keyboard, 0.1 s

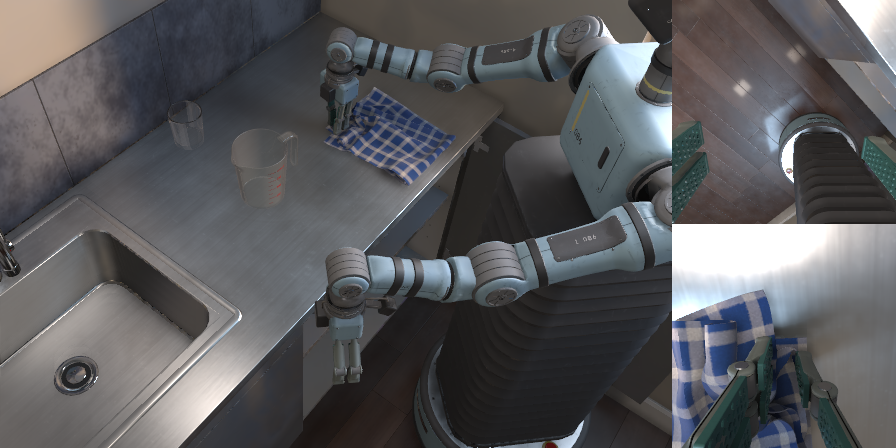R 47 1155 1245, -1 100 2, -70 -2 72, 20. L 51 1076 581, 0 100 0, -12 0 99, 120. Camera 2090, 3 78 62, 100 -4 0

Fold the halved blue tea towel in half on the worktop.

R> a2 r1 w3 z13
